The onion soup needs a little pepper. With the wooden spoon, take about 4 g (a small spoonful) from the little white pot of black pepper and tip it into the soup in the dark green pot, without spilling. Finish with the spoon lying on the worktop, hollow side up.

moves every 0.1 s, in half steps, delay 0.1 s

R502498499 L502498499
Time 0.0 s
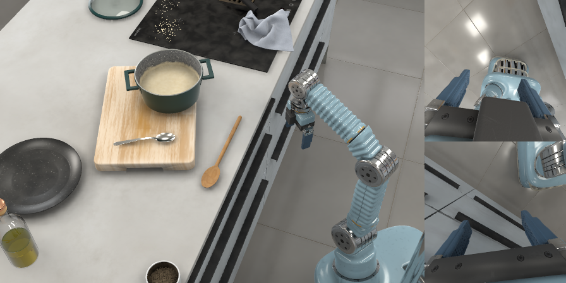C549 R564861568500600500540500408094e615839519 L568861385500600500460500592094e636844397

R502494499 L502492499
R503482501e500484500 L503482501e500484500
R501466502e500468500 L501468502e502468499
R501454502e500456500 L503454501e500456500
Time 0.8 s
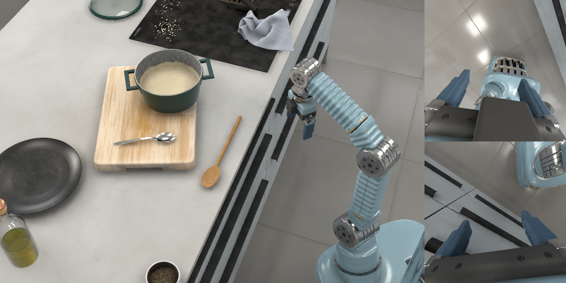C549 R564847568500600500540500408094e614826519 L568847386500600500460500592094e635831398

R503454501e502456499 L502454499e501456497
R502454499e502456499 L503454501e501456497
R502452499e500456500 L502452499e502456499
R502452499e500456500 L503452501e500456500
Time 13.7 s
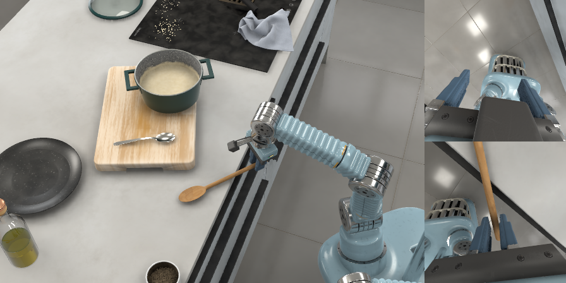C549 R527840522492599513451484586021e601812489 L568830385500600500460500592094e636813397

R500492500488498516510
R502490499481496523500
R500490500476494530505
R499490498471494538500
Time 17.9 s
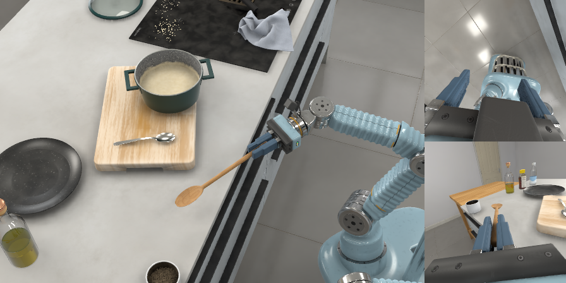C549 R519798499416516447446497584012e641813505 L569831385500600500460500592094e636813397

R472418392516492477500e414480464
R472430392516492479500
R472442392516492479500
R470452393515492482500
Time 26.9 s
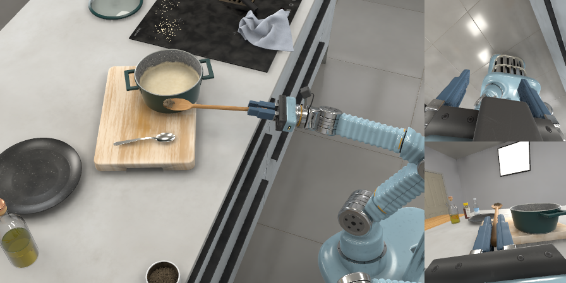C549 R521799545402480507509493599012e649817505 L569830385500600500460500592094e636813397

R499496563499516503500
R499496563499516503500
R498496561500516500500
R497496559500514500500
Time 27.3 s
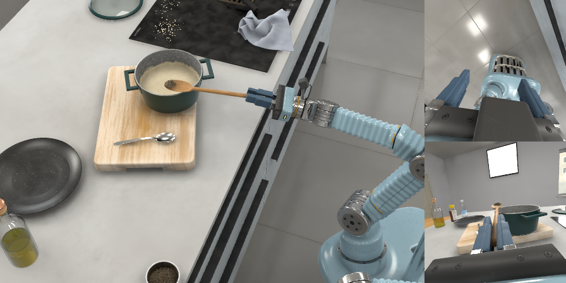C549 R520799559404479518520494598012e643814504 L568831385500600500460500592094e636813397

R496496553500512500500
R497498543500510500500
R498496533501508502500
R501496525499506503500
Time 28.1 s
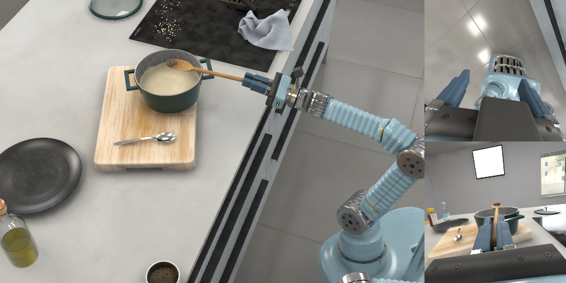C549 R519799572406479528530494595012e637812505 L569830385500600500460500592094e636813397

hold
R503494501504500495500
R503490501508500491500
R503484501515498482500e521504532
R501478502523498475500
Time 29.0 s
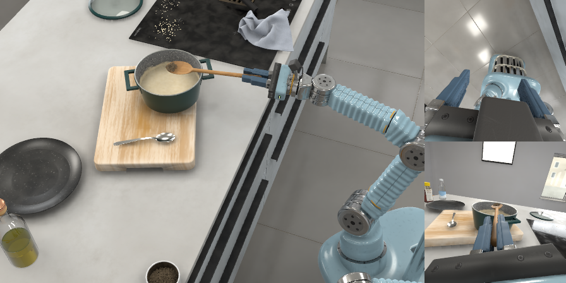C549 R518794572403497522522460589012e637812511 L568831385500600500460500592094e636813397

R501492502550492478500
R501492502551490480500
R500492500551490480500
R500492500552490482500
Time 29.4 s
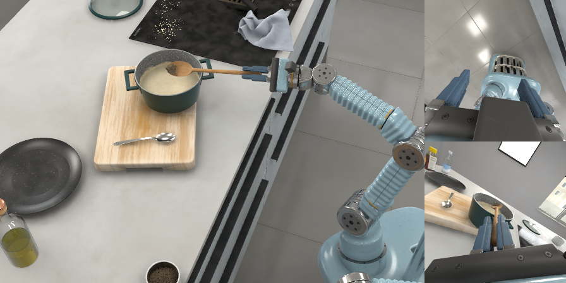C549 R518793572402506516507428569012e634811513 L568830385500600500460500592094e636813397

R500492500552490482500
R500492500551488480500
R499492498551488480500
R500494496551490480500
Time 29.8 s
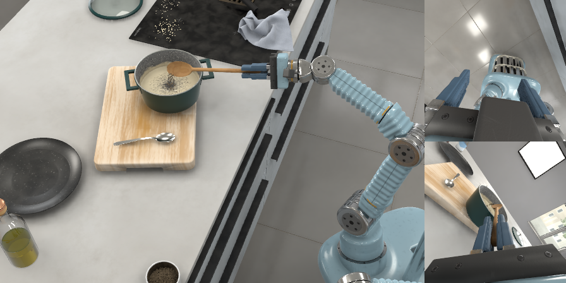C549 R517792572402515512491408538012e631810515 L568830385500600500460500592094e636813397

R500494496546492483500
R501494497539492487500
R502494499529494490500
R502496499519496493500
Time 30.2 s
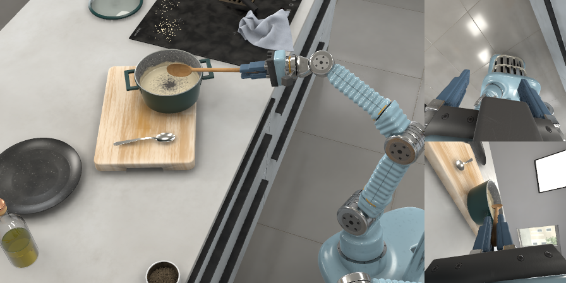C549 R517792571403523512478403507012e629810516 L568830385500600500460500592094e636813397

hold
R502496499
R502496499500500500500
hold
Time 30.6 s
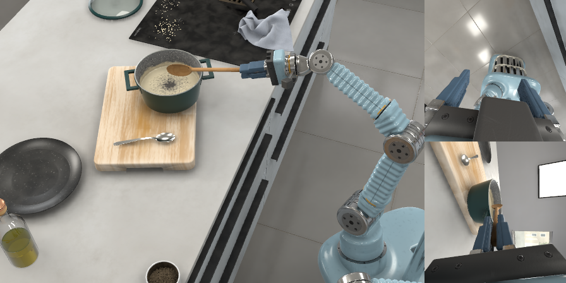C549 R517792571404524513476403501012e629809517 L568830385500600500460500592094e636813397

hold
hold
hold
R503494501493502504500e499500494
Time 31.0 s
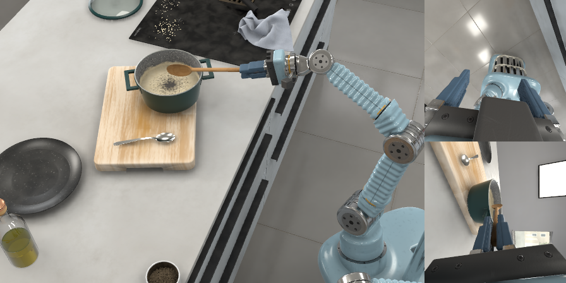C549 R516792571404525513475403501012e629809517 L568830385500600500460500592094e636813397

R505490501483504510500e500500493
R507486500471506517500
R508482498460508523500
R509478488448508526500
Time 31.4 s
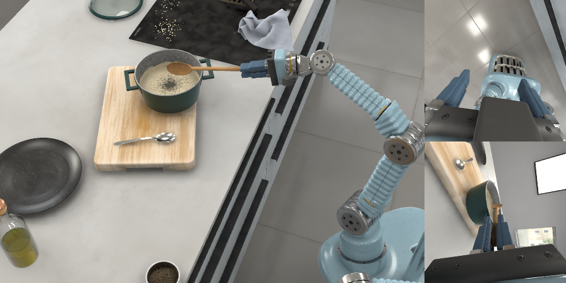C549 R517790571402518512484403517012e631810515 L568830385500600500460500592094e636813397

R509474476441508525500
R512474461439504522500
R515478445438498517500
R518482436440494512500
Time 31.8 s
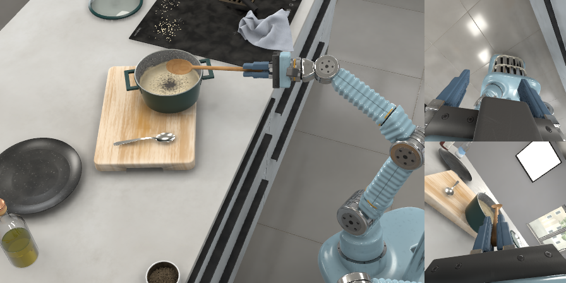C549 R519786565401507511500418557012e634811509 L568830385500600500460500592094e636813397

R518486432441492509500
R514492429444490507500
R514494429447490505500e513510458
R513496427456490500500
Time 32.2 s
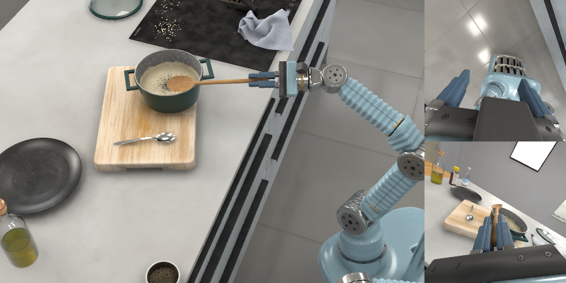C549 R522784550400504503500448586012e638813501 L568830385500600500460500592094e636813397

R510494425466488497500
R506494427475486493500
R504494428481486490500
R501494426484486488500
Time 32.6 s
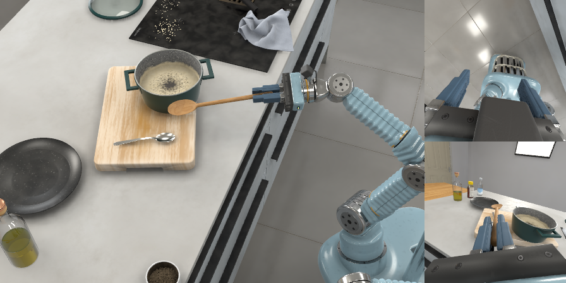C549 R523783535401508493491470595012e639814495 L569830385500600500460500592094e636813397

R501494426484486488500
R498496429484486488500
R497496428484484488500e490500487
R496496429487484489500
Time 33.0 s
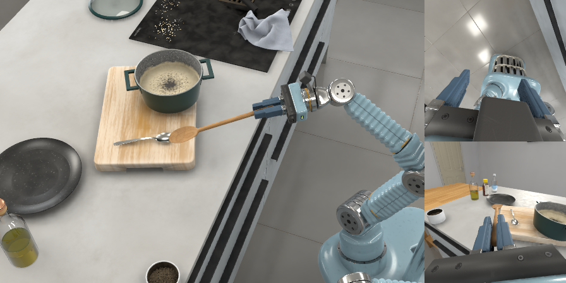C549 R523783519403515482479483596012e637815492 L569830385500600500460500592094e636813397

R494496430489486488500
R491496429493486488500
R489492425497484488500
R487490426501482486500
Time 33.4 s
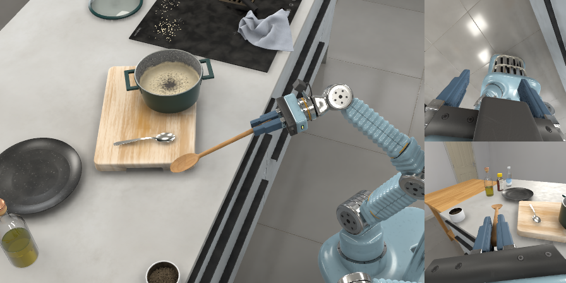C549 R521783503407522471468491594012e634814491 L569830385500600500460500592094e636813397

R485488426504482486500
R482486425506482487500
R480486421506484487500e444490500
R478488422506484487500e437492499
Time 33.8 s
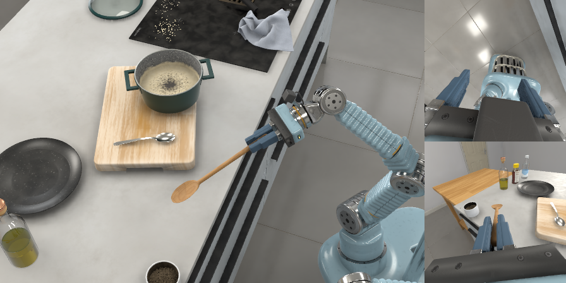C549 R517781487415534460456492589012e624812491 L569830385500600500460500592094e636813397

R476488419506482487500e432492502
R474488420506482487500
R474488420506482487500
R477490425506484487500
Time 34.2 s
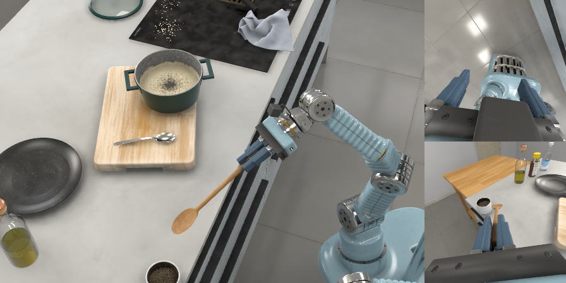C549 R512779470424545453445493583012e609811492 L569830385500600500460500592094e636813397

R480490438504486491500
R486492455501490495500
R490494471500494496500
R496496486
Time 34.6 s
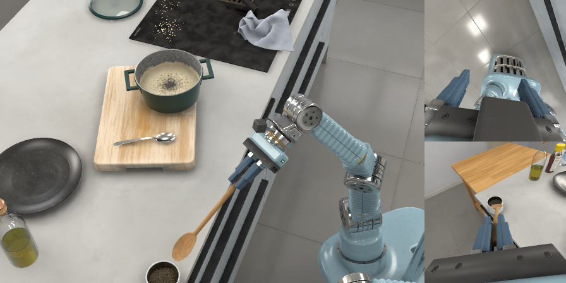C549 R508778458431552449438494578012e594812493 L568830385500600500460500592094e636813397

R500496496500498500500
hold
hold
R495504499500500500500
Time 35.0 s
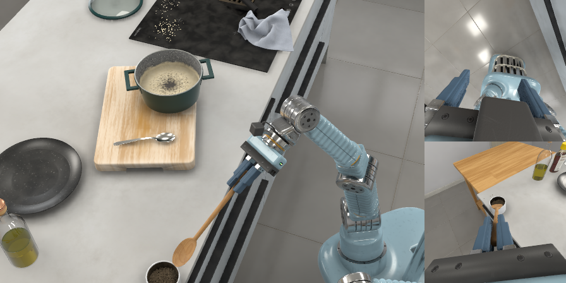C549 R508778456432552448437495577012e593813493 L569830385500600500460500592094e636813397

R488510495
R481518490501500497500
R478524485
R474528483
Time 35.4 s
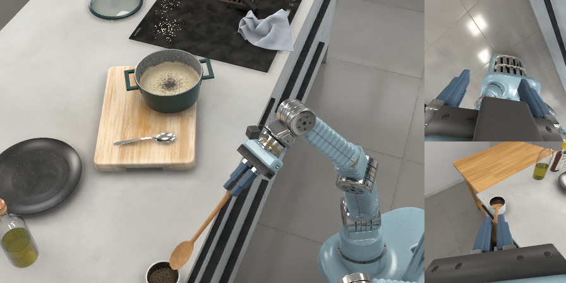C549 R504781455433553448436495577012e591813491 L569830385500600500460500592094e636813397

R476526482500500500500
R480522486
R483518487
R484516488
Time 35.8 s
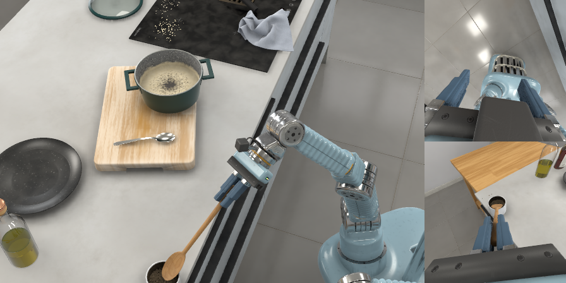C549 R499787451433554448436496577012e592815488 L568830385500600500460500592094e636813397

R484514488
R485514490
R485514490
R488510491
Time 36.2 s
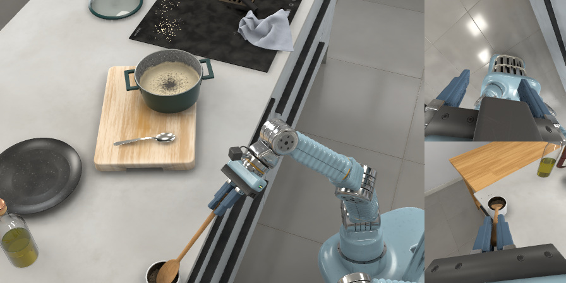C549 R496791448433554448436495577012e591815486 L569830385500600500460500592094e636813397

R494508494
R499504498498500501500
R504504502498500504500
R511510507493500508500
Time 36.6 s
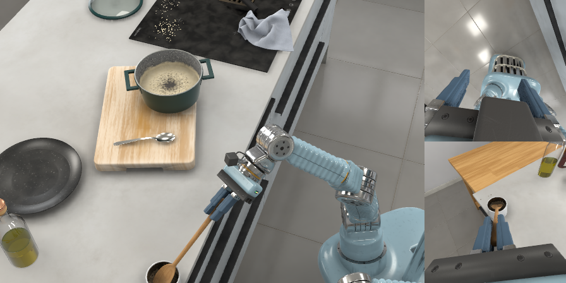C549 R494793447433553448436496577012e593815484 L569830385500600500460500592094e636813397

R516514512491500512500
R522516515488500516500
R524518518488502519500
R525522520486502520500e582496506
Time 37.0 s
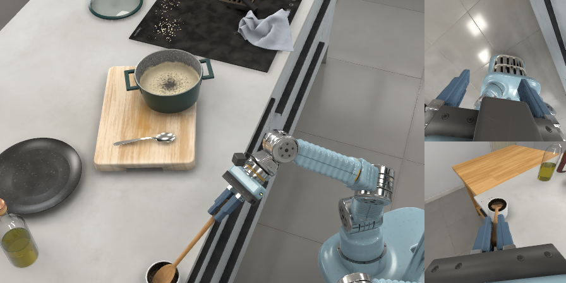C549 R497796449428542444437495577012e610813485 L569830385500600500460500592094e636813397

R524524518486500520500
R522524517485500518500
R522524517485500518500
R522526517486500520500
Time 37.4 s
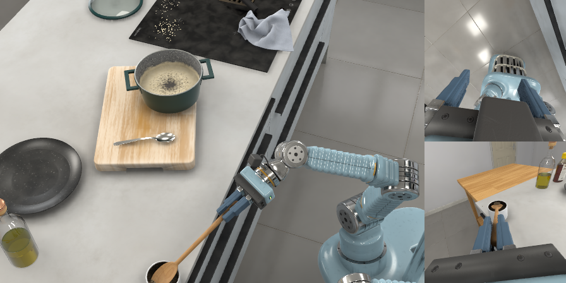C549 R502802452423525441438495578012e624812490 L569830385500600500460500592094e636813397

R522528517486500520500
R521530516487500517500e534498543
R519532512487500517500e527500531
R515534510488500519500
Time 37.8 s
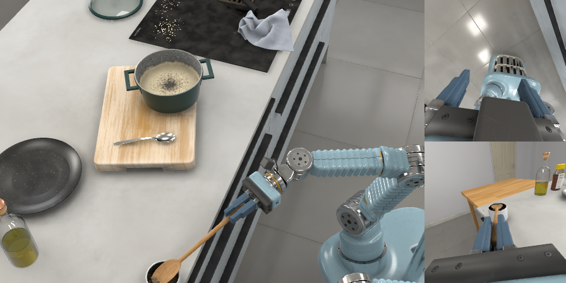C549 R506808456421508439439494579012e632812499 L569830385500600500460500592094e636813397

R512534509486500520500
R509534508486500520500
R508532507485500518500
R505528504488500516500
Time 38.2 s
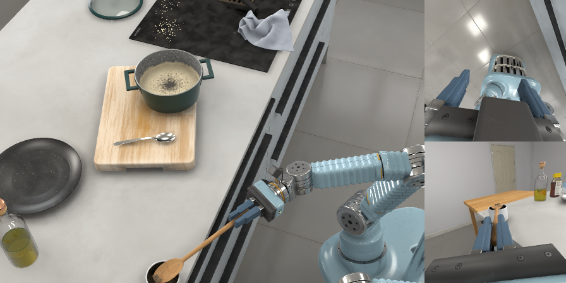C549 R508816457421491439440494579012e634813494 L569830385500600500460500592094e636813397

R502518503491500512500
R501508502
hold
hold
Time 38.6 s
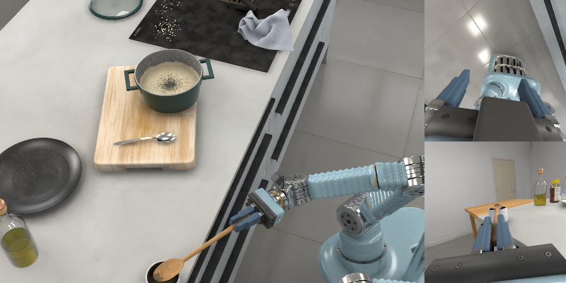C549 R508820458422482440440494580012e633814491 L569830385500600500460500592094e636813397

hold
hold
hold
hold
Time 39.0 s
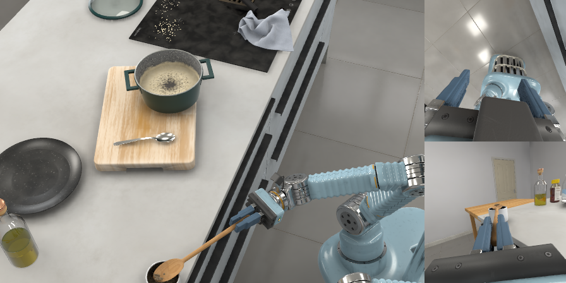C549 R508820457422482440440494580012e633814491 L569830385500600500460500592094e636813397

hold
R501496502499500503500
R502492503
R503490505499502503500
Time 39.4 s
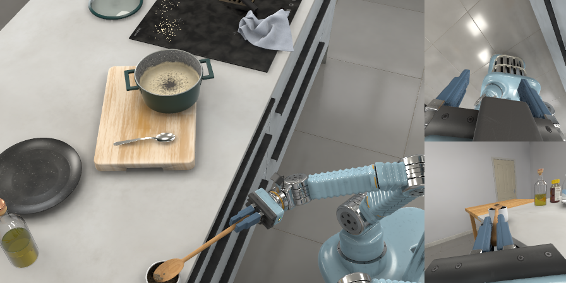C549 R508820457422482440440494580012e632814491 L569830385500600500460500592094e636813397

R505486509e505498513
R506482515498504504500e509496523
R508478525498506504500e511496523
R510478533498506504500
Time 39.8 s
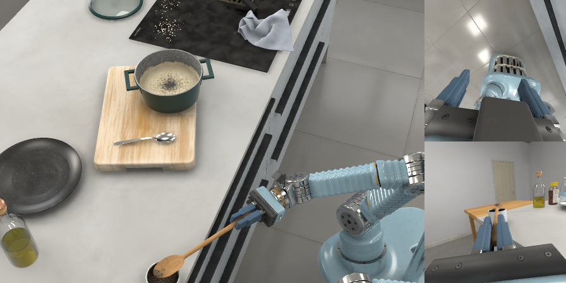C549 R509817460421480442442493581012e634813494 L569830385500600500460500592094e636813397

R511476540499508503500e521502520
R514476548498510501500e527504519
R518476554498512501500e530508512
R518478559498514501500
